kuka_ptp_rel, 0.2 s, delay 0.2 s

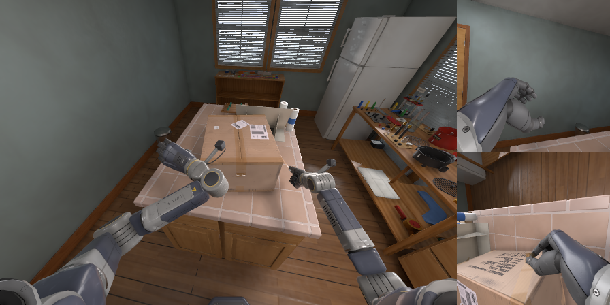R joints 59 38 -67 82 27 -53 146, 639 -311 1097, 88 41 -25, 2 -56 -83, 0, tips 21 43 123, 16 54 125, 6 45 63, -10 43 55, -22 42 51. L joints 20 49 -74 99 -50 -116 110, 555 197 1309, 81 37 -45, 2 -79 -62, 45, tips 15 -17 125, 21 -77 126, 4 -77 125, -12 -77 122, -27 -79 109. Torso joints 802. Base. Head 0 41. Camera 117 0 1671, 75 0 -66, 0 -100 0

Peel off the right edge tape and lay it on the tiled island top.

R: PTP_REL {A1 -0.58, A2 0.25, A3 -1.23, A4 1.67, A5 -8.20, A6 -2.44, A7 0.55}
L: GRIP(44.4)
